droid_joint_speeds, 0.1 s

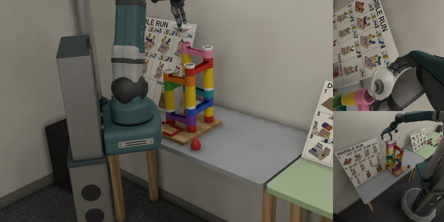R joints -61 10 94 38 -16, 327 494 432, 16 -5 -98, 27 96 0, 73, tips 15 4 124, 21 91 125, 3 92 125. Torso joints 605. Base. Camera -5 -1346 855, 12 91 -40, 99 -16 -6

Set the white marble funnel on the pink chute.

[0.04, 0.02, 0.12, -0.14, 0.03, 0.40, 0.000, 0.000, 0.000, 0.000, 0.000, 0.000, 0.000, 0.000, 0.000, 0.000, 0.000, 0.000, 0.00]
